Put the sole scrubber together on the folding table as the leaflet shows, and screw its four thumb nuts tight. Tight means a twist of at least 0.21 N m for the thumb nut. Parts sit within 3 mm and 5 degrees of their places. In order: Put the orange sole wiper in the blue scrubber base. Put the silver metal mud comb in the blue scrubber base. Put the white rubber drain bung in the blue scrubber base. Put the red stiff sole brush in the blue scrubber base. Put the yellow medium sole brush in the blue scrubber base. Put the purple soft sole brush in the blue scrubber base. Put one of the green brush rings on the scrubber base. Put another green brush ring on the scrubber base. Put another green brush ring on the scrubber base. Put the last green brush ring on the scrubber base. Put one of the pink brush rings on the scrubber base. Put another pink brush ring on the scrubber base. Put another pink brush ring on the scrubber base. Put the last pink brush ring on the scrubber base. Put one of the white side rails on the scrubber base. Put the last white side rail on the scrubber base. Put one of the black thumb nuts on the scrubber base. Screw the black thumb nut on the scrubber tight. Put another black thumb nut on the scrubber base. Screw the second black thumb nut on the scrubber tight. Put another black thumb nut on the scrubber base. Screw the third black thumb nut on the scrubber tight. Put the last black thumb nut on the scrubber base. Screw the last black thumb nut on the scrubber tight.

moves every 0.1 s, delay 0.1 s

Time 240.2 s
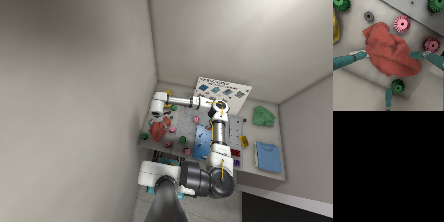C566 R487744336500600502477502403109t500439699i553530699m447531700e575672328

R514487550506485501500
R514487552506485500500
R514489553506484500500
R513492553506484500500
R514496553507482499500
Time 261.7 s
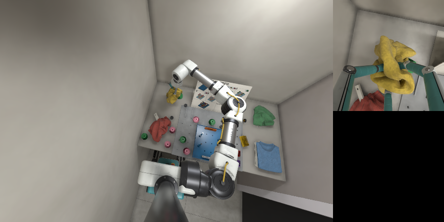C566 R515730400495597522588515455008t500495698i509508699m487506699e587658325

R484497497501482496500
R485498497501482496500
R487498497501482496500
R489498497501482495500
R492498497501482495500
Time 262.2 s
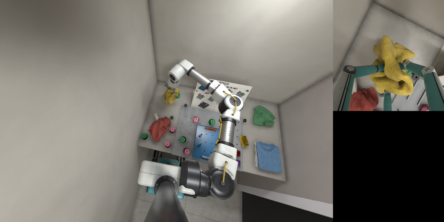C566 R509729399495597522597510479008t500495698i508509699m487505699e583657327

R495498497501482496500
R497499497501482496500
R497499497501482496500
R497499497501482496500
R496498497501482496500
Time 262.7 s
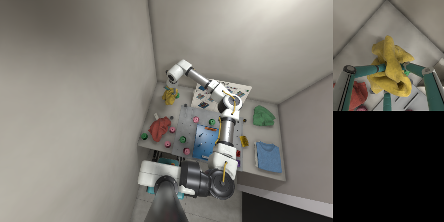C566 R508729399495597522600504504007t500495698i506509699m487504699e582656327

R497498498500482496500
R497498498500482496500
R497499498501482496500
R496499498501481496500
R497498497501481496500
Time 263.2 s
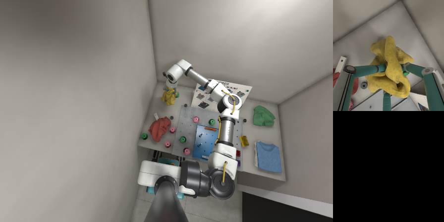C566 R507729398495598521596499529007t500495698i505510698m486503699e582656327

R497498497501482496500
R498498497501483496500
R498499497501485496500
R498499498500487497500
R497499498500490498500
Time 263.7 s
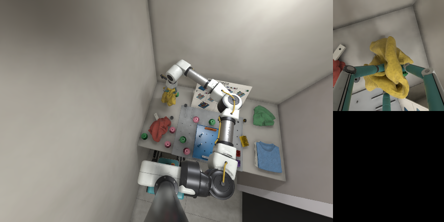C566 R506729397495598521587494549007t500495698i504511698m486502699e582655327

R498499498500492498500
R498499498500494498500
hold
hold
hold
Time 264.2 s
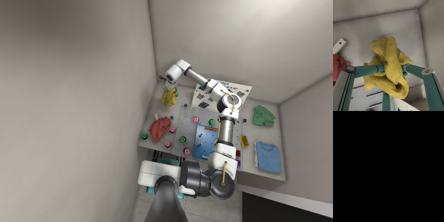C566 R505729397495598520582492557008t500496698i504511698m485502699e581655328

hold
hold
hold
hold
hold
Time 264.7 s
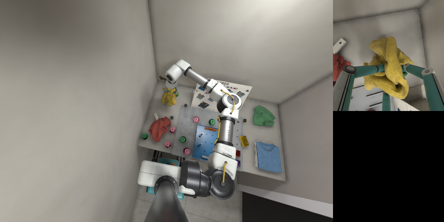C566 R505729397495598520582492557008t500496698i504511698m485502699e581655328

hold
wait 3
R499498499501497500500
R499497500501494499500
R499497500501491498500
R499496500500488498500
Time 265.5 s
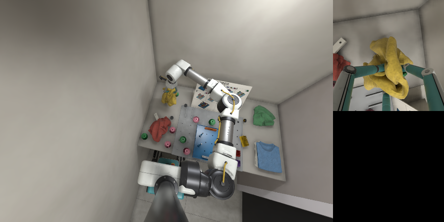C566 R505729397495598521580492560008t500496698i503511698m485502699e581655328

R499496499500485497500
R499496499500483497500
R500496500500482497500
R499496500500482497500
R499496500501482497500
